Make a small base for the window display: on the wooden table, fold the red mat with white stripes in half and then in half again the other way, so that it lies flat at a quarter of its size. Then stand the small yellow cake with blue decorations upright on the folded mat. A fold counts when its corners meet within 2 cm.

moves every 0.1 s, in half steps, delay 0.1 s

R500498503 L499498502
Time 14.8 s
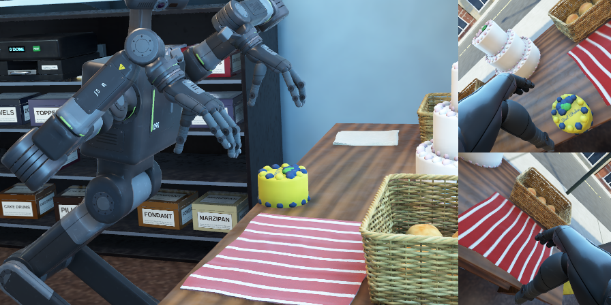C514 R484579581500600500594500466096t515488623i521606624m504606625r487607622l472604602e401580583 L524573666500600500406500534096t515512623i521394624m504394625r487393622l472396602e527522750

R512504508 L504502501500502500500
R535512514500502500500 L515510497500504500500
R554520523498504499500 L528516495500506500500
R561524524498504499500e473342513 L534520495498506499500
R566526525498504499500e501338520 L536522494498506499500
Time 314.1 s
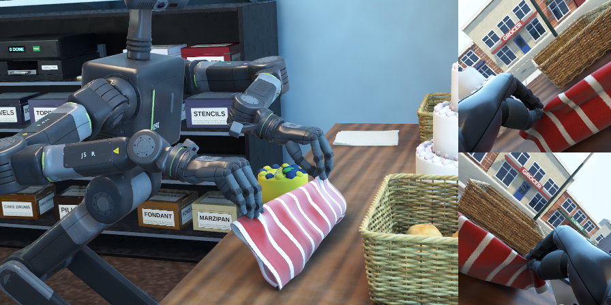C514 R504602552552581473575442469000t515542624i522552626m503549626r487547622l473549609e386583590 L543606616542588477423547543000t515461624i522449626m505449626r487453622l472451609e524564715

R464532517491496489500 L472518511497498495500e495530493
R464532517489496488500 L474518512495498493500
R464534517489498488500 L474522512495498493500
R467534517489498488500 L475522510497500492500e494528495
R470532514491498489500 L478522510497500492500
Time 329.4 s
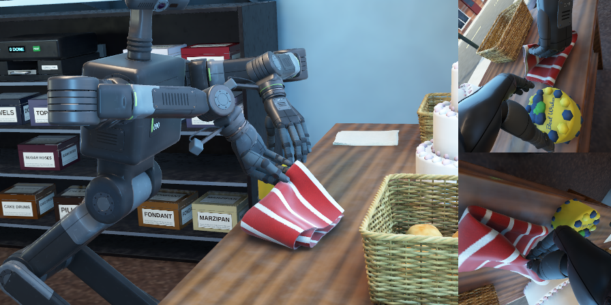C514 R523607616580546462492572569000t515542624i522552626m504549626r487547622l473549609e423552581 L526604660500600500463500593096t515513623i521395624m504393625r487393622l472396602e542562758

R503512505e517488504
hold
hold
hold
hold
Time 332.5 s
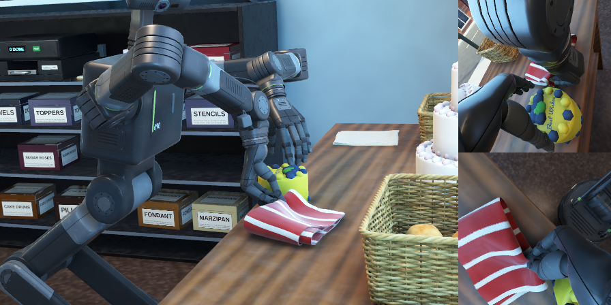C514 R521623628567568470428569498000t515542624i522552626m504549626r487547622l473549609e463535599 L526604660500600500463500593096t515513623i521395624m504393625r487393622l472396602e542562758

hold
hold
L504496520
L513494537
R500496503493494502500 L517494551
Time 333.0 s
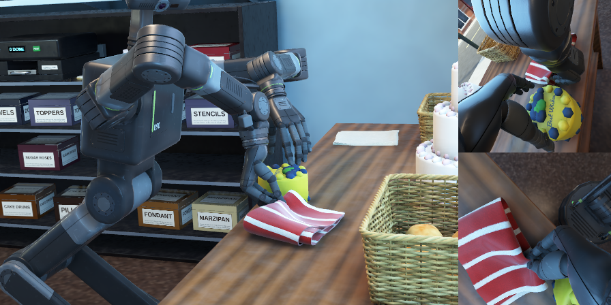C514 R521623628567568470428569497000t515542624i522552626m504549626r487547622l473549609e463535599 L527604662500600500463500593096t515513623i521395624m504393625r487393622l472396602e542562759

R500496503488488505500e513510503 L518494555
R499496504482482508500e517518502 L518494550
R499496502478478510500e522518505 L514494539
R499494502475474510500e522520505 L506496521
R499494502475476510500e520526501 L501496508
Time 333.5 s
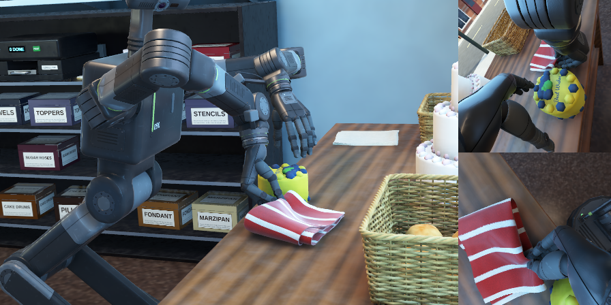C514 R521623628566568470425562477000t515542624i522552626m504549626r487547622l473549609e466537600 L531603674500600500463500593096t515513623i521395624m504393625r487393622l472396602e542563772

R497498500481482507500e517526502
R499498502488488505500e511522499
R499496502492492503500
hold
hold
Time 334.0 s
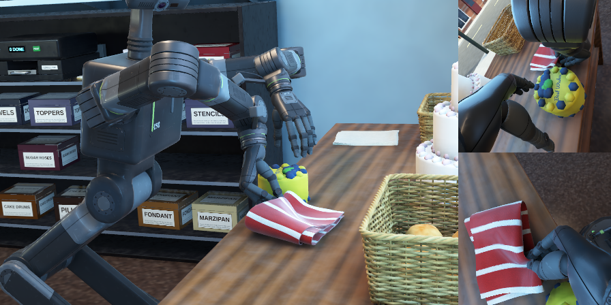C514 R521622628566568470426554460000t515542624i522552626m504549626r487547622l473549609e470542600 L531603674500600500463500593096t515513623i521395624m504393625r487393622l472396602e542563773

hold
hold
R499498502
hold
R497500503
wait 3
R497496500t506539476i496474487m502489493r500503500l499502501
R497494500t502516491i498495497m500504498r500508500l498509501
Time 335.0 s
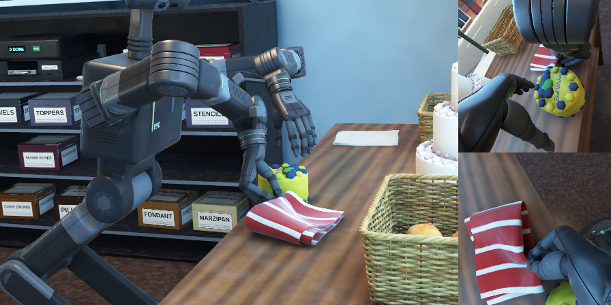C514 R521622628566568470426554460000t515542624i522552626m503549626r488547622l473549609e470542600 L531603674500600500463500593096t515513623i521395624m504393625r487393622l472396602e542562773

R499494502t500487500i499515500m501521501r498527502l498523501
R499494502t500476501i499521500m501522501r499522501l500525500
Rt501472501i499522498m502517499r501517499l502517499
R499494502t500484500i500511499m501510499r501507498l502508499
Rt500496500m501505500l501503499
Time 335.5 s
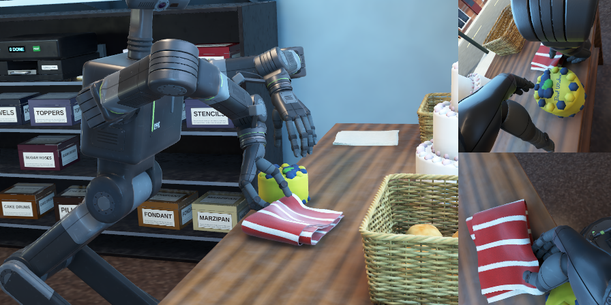C514 R521622628567568470426554460040t515519624i521575625m504572625r487573622l472576610e470542600 L531603674500600500463500593096t515513623i521395624m504393625r487393622l472396602e542562773

R499494502i500499500
hold
R496494502
R485490503
R471486506
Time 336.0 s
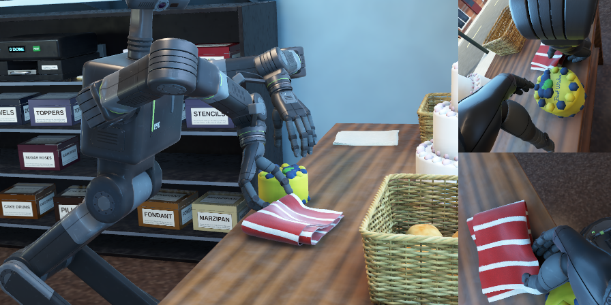C514 R520621628566568470426554460043t515518625i521576625m504576626r487576621l472578609e469541600 L531603674500600500463500593096t515513623i521395624m504393625r487393622l472396602e542562773

R462482507501500498500
R461478506503502500500e475496483
R459472499510510498500
R461466490517518496500
R469462484521522494500
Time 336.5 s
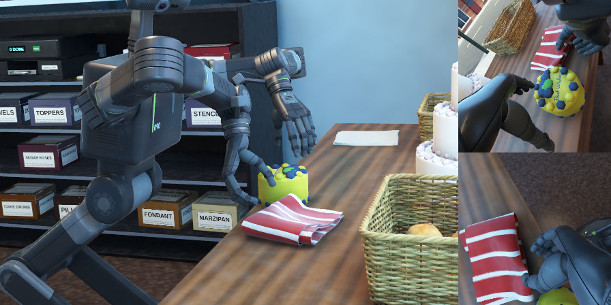C514 R511615629566569470425557466043t515518625i521575625m504576626r487576621l472578609e463539597 L531603674500600500463500593096t515513623i521395624m504393625r487393622l472396602e542563773

R477462480524526494500
R483462477525528495500
R484462476525526495500
R483464474525526495500
R482466472524526494500
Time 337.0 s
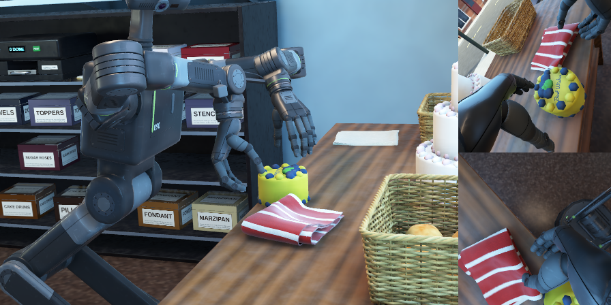C514 R505606623563572471424565497043t515518625i521575625m504576626r487576621l472578609e445539588 L531603674500600500463500593096t515513623i521395624m504393625r487393622l472396602e542563773

R482468466524528494500
R482470463524528494500
R483470456524528494500
R483472449524528494500
R483474443521528494500
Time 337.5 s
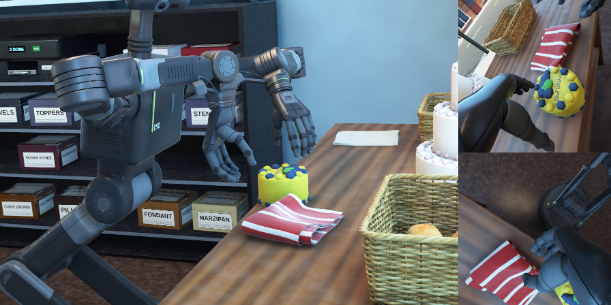C514 R500598612559576472431565531043t515518625i521575625m504576626r487576621l472578609e427545583 L531603674500600500463500593096t515513623i521395624m504393625r487393622l472396602e542563773

R483476440521530494500e447538491
R483476437522530496500
R483476437522528496500
R483476437521530494500
R484476439521530494500
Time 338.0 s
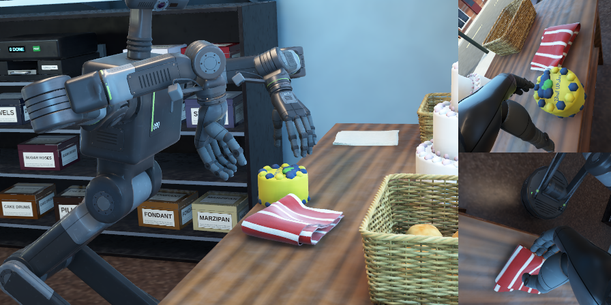C514 R496592595556579474446558561043t515518625i521575625m504576626r487576621l472578609e413553582 L531603674500600500463500593096t515513623i521395624m504393625r487393622l472396602e542563773

R483476440521528494500
R483474437521528494500
R483474437521530494500
R483476443521528494500
R487482457515520497500
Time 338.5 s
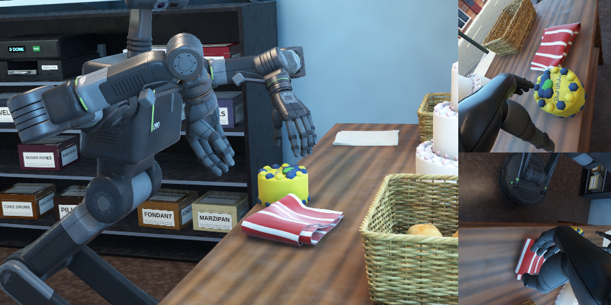C514 R491587578553581475468546583043t515518625i521575625m504576626r487576621l472578609e406558582 L531603674500600500463500593096t515513623i521395624m504393625r487393622l472396602e542563773

R491486471510514498500
R495492488504508498500
hold
hold
R500498503
hold
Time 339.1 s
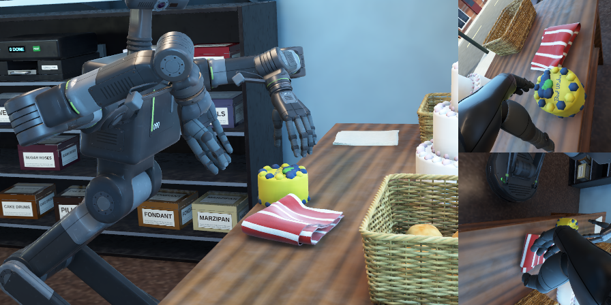C514 R490585573552582476477540588043t515518625i521575625m504576626r487576621l472578609e405559582 L531603674500600500463500593096t515513623i521395624m504393625r487393622l472396602e542563774

hold
R500496503
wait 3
R511500509506506502500t500495500i500505500m500505500r500506500l500505500
R522504514512514505500t500489500i500511500m500511500r500511500l500511500
R535510517518522507500t500484500i500515500m500515500r500515500l500512499
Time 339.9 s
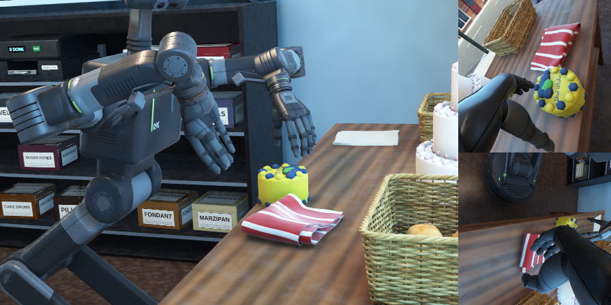C514 R491585574550583477479538590048t515515625i521578625m504579626r487579621l472581609e406558582 L531603674500600500463500593096t515513623i521395624m504393625r487393622l472396602e542563773

R543514521521528510500i500511500r500511500e535488496
R547514522523530510500i500506500l500504499
R549514523523530510500
R547512522523530510500m500501500l500502499
R546514524523528510500
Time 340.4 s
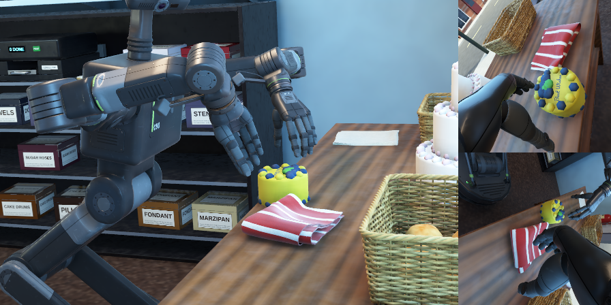C514 R503590579537591483501518598076t515501625i521592625m504592626r487593622l472593608e415554581 L531603674500600500463500593096t515513623i521395624m504393625r487393622l472396602e542563773

R547514522523530507500
R547516522523530507500
R545516521523528510500
R545514521523528510500
R547516522523530510500e539492504
